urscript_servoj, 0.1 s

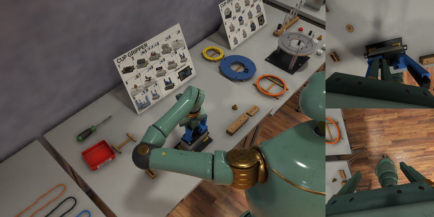R joints 141 84 -111 131 -119 130 -129, 330 -360 233, -1 0 -100, -77 -64 0, 110. L joints 77 65 -66 125 -137 122 20, 400 289 123, 1 0 -100, 7 -100 0, 8. Torso joints 305. Base. Camera -324 598 1184, 62 -17 -76, -26 -97 0
servoj([2.4584, 1.4647, -1.9347, 2.2846, -2.0797, 2.2659, -2.2460]) # right
rq_move(0) # right
servoj([1.3523, 1.1430, -1.1556, 2.1857, -2.3875, 2.1271, 0.3428]) # left
rq_move(237) # left
set_torso([0.305])
set_base([0.000, 0.000, 0.0000])

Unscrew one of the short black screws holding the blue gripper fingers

servoj([1.4061, 1.1480, -1.2227, 2.1831, -2.3526, 2.0927, -0.0259]) # left
rq_move(202) # left
set_base([0.000, 0.000, -0.0003])
